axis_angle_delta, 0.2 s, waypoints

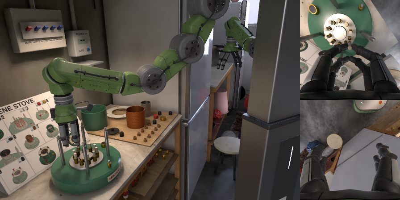R 465 -294 271, 0 0 -100, 0 100 0, 126, tips 18 -74 147, 18 74 147, -18 74 147, -18 -74 147. L 151 715 159, 0 -1 -100, -99 16 0, 5, tips 18 9 147, 18 -11 146, -18 -7 146, -18 5 146. Base. Camera -591 726 542, 87 -37 -33, -41 -91 -4

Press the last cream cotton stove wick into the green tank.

right position: 0.0 0.0 0.0
left position: 0.1 -0.1 -1.8; rotation: 0.99 0.03 -0.13 0.5; gripper: 0.0; thumb: 0.0 -0.9 -0.4; index: 0.0 1.4 -0.6; middle: 0.0 1.2 -0.6; ring: 0.0 -1.2 -0.6
base: 0.0 0.0 0.0
